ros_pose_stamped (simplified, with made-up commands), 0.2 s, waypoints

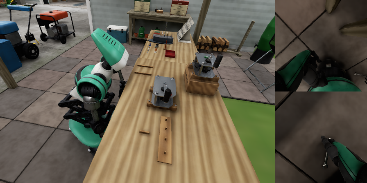R 353 -163 79, 3 74 -67, 13 -67 -73, 28, tips 55 104 74, 26 141 100, 5 153 102, -17 145 97, -40 123 85. L 179 375 271, 0 -88 -47, 0 -47 88, 21, tips 17 -22 107, 17 -72 108, 6 -44 74, -10 -40 66, -22 -39 59. Base. Camera 557 -873 1447, -11 78 -62, 98 18 5
right_pose: {position: {x: 0.3528, y: -0.1634, z: 0.0788}, orientation: {x: -0.913, y: -0.054, z: -0.039, w: 0.402}}
right_gripper: {position: 0.0281}
right_thumb: {thumb_x: 0.0554, thumb_y: 0.1039, thumb_z: 0.0741}
right_index: {index_x: 0.0262, index_y: 0.1408, index_z: 0.1004}
right_middle: {middle_x: 0.0047, middle_y: 0.1533, middle_z: 0.1018}
right_ring: {ring_x: -0.0173, ring_y: 0.1451, ring_z: 0.0972}
right_little: {little_x: -0.0399, little_y: 0.1228, little_z: 0.0849}
left_pose: {position: {x: 0.1786, y: 0.3755, z: 0.2712}, orientation: {x: 0.858, y: 0.001, z: 0.001, w: 0.514}}
left_gripper: {position: 0.0211}
left_thumb: {thumb_x: 0.0172, thumb_y: -0.0219, thumb_z: 0.1069}
left_index: {index_x: 0.0167, index_y: -0.0722, index_z: 0.1077}
left_middle: {middle_x: 0.0065, middle_y: -0.0437, middle_z: 0.0738}
left_ring: {ring_x: -0.0101, ring_y: -0.0398, ring_z: 0.0658}
left_little: {little_x: -0.0216, little_y: -0.0394, little_z: 0.0594}
base: {forward: 0.0000, left: 0.0000, turn_left: 0.000}

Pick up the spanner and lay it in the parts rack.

right_pose: {position: {x: 0.3528, y: -0.1634, z: 0.0774}, orientation: {x: -0.913, y: -0.054, z: -0.039, w: 0.402}}
right_gripper: {position: 0.0279}
right_thumb: {thumb_x: 0.0554, thumb_y: 0.1038, thumb_z: 0.0742}
right_index: {index_x: 0.0264, index_y: 0.1433, index_z: 0.0970}
right_middle: {middle_x: 0.0048, middle_y: 0.1532, middle_z: 0.1019}
right_ring: {ring_x: -0.0172, ring_y: 0.1452, ring_z: 0.0971}
right_little: {little_x: -0.0400, little_y: 0.1228, little_z: 0.0848}
left_gripper: {position: 0.0207}
left_index: {index_x: 0.0163, index_y: -0.0715, index_z: 0.1077}
left_middle: {middle_x: 0.0065, middle_y: -0.0436, middle_z: 0.0737}
left_ring: {ring_x: -0.0101, ring_y: -0.0396, ring_z: 0.0662}
left_little: {little_x: -0.0214, little_y: -0.0394, little_z: 0.0586}
